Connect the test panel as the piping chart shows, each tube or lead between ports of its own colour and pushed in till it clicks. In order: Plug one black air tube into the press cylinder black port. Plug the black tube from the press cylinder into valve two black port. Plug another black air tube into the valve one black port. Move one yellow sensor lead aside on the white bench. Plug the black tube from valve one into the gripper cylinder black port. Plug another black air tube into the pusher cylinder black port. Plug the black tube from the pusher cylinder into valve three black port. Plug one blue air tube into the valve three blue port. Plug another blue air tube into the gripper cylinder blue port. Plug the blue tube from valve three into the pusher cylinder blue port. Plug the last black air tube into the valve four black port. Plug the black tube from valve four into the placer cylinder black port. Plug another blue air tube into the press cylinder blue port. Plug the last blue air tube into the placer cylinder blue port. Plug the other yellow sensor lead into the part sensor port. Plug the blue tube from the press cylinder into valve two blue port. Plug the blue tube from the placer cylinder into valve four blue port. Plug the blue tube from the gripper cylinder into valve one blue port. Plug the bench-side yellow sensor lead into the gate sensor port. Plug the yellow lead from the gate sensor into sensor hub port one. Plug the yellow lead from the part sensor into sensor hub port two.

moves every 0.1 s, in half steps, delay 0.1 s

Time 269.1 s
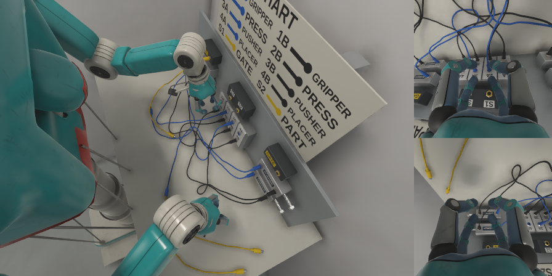C562 R517649269540590519529468590030t500478623i522500623m500522623r478500623e450625208 L513640354531595496419529552033t500523623i523500623m500477623r477500623e432617374

L425496486503538484500
L425516486507538490500
L429532488510538499500
L436546493513534509500
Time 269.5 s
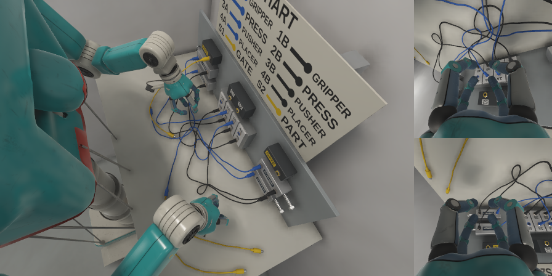C562 R517649269540590519529468590030t500478623i522500623m500522623r478500623e450625208 L496640350540591487444535575033t500523623i523500623m500477623r478500623e417624381

L444558496515530515500
L454568498516526521500
L464572499516524527500
L472572500514522529500
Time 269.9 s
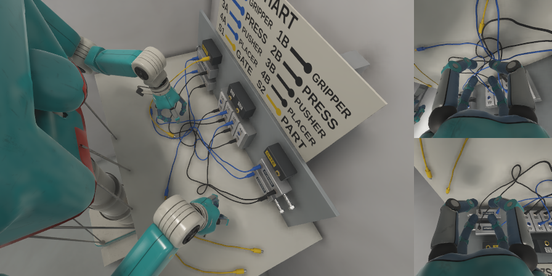C562 R517649269540590519529468590030t500478623i522500623m500522623r478500623e450625208 L484654349525596490458520589033t500523623i523500623m500477623r478500623e410625386

L478572502512518529500e515498493
L484564503508512523500
L492550501507506517500
L496530500
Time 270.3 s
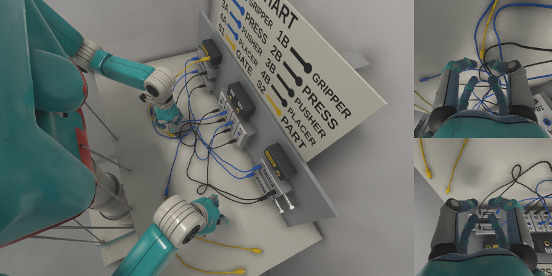C562 R517649269540590519529468590030t500478623i522500623m500522623r478500623e450625208 L480669350506600496467505594033t500523623i523500623m500477623r478500623e412624385

L498512500
L498504500500500502500
hold
L500496500500500500500
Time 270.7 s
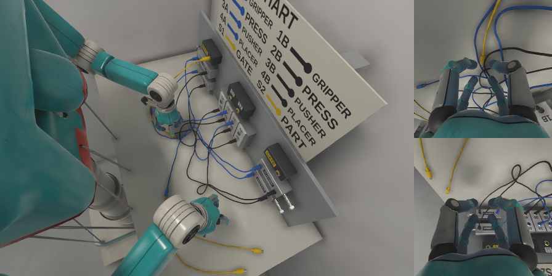C562 R517649269540590519529468590030t500478623i522500623m500522623r478500623e450625208 L479672350503600498467503594033t500523623i523500623m500477623r478500623e413624384

L500496500
hold
hold
L490506505500504498500t500494500i496500500m500505500r505500500
L479516510498506496500
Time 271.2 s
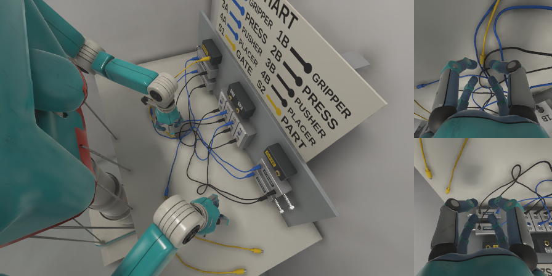C562 R517649269540590519529468590030t500478623i522500623m500522623r478500623e450625208 L480672350503600498467503594033t500523623i523500623m500477623r478500623e414624384

L473526514498508496500t500494500i496500500m500505500r505500500
L473532514498508496500i496500500m500504500r504500500
L479536510500506498500t500496498i496500498m500504498r505500498
L487536507500504498500t500491496i488500495m500512494r513500494
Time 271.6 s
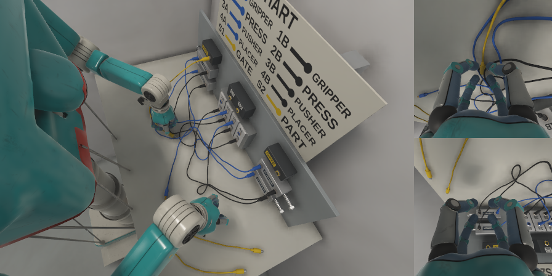C562 R517649269540590519529468590030t500478623i522500623m500522623r478500623e450625208 L475678353506600496472505596021t500517623i519500623m500482623r483500623e407625388

L494532504t500499500i498500500m500501500r501500500
L496524502t500502502i501500502r497500502
L498514498t500505502r494500503
L500508498
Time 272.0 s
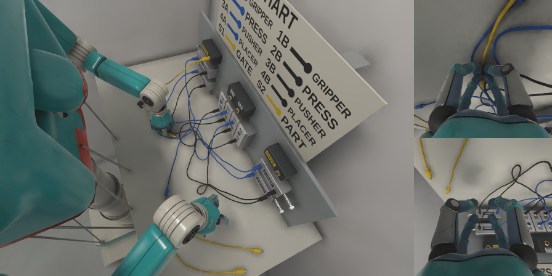C562 R517649269540590519529468590030t500478623i522500623m500522623r478500623e450625208 L473685354506600496474505596013t500513622i513500622m500487622r487500622e405625388

L502502498t500501500
L504500496
L506500496
L506500496
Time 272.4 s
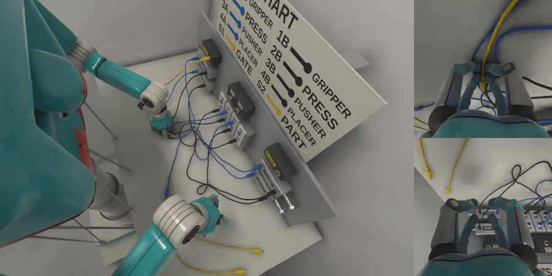C562 R517649269540590519529468590030t500478623i522500623m500522623r478500623e450625208 L473686353506600496474505596017t500515623i515500623m500485623r484500623e405625387

L504500498
hold
Lt500501501i501500501
hold
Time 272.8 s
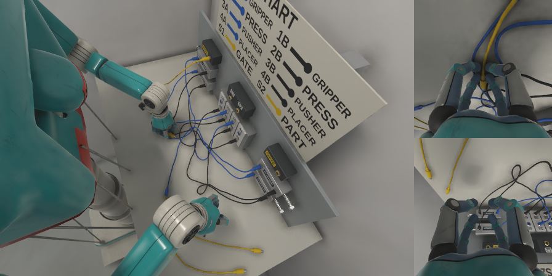C562 R517649269540590519529468590030t500478623i522500623m500522623r478500623e450625208 L474686353506600496474505596017t500515623i515500623m500485623r484500623e406625387

Lt500497500i497500500m500503500r504500500
Lt500495500i495500500m500504500r505500500
Lm500504500r505500500
Lt500495500i495500500m500505500r505500500
Lt500495500i495500500m500499500r501500500
L500500500t500495500i495500500m500499500
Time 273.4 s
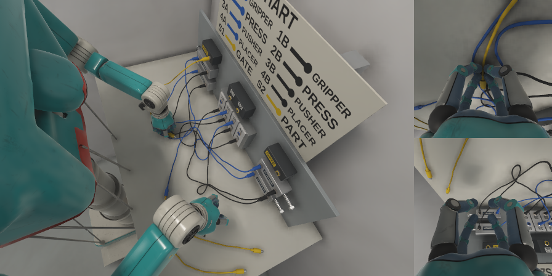C562 R517649269540590519529468590030t500478623i522500623m500522623r478500623e450625208 L474686353506600496474505596010t500511623i511500623m500487623r488500624e406625387

Lt500494499i494500499
Lt500493499i493500499
Lt500498499i492500501
Li491500501
